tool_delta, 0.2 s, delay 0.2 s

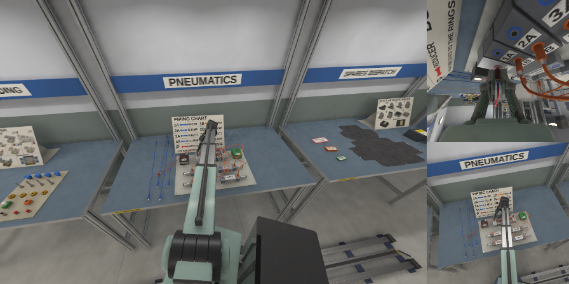R -112 766 789, -44 82 -37, 64 0 -77, 10. Base. Camera 852, 0 65 76, 100 0 0

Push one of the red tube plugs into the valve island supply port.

R504500506500500500495
